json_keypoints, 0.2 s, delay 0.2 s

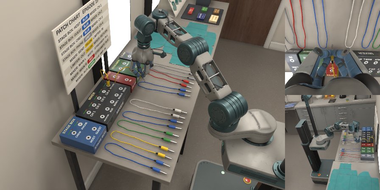R 624 -90 970, 3 0 -100, 68 73 2, 9, tips 0 -10 157, 9 0 157, 0 18 156, -19 0 156. Base. Camera 286 845 1758, 24 -69 -68, -94 -35 2
{"arm": {"points": [620.6, -90.3, 1090.1, 614.6, -100.8, 969.8, 634.4, -79.4, 970.5], "thumb": [0.0, -9.9, 157.0], "index": [9.4, 0.0, 157.4], "middle": [0.0, 18.3, 155.7], "ring": [-19.5, 0.0, 156.3]}, "base": [0.0, 0.0, 0.000]}

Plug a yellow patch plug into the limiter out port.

{"arm": {"points": [628.2, -89.1, 1092.7, 655.0, -96.5, 975.6, 668.3, -82.1, 979.4], "thumb": [0.0, -2.7, 154.2], "index": [-1.5, 0.0, 151.6], "middle": [0.0, 11.3, 152.6], "ring": [-12.6, 0.0, 153.0]}}
